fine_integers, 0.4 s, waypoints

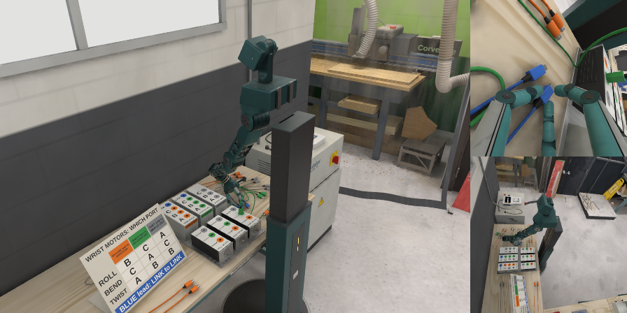R 271 -116 23, -76 29 -58, 5 91 40, 22, tips 0 -19 153, 17 10 153, -17 10 153. Base. Camera -778 1187 1252, 56 -68 -48, -78 -63 -2
27119,-11640,2287,1673,-22216,-4937,2213,0,-1917,15265,1698,980,15267,-1673,966,15297,0,0,0

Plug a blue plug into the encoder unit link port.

27118,-11636,2297,1673,-22216,-4937,1533,0,-1914,15228,874,493,15279,-1573,866,15297,14,0,-1
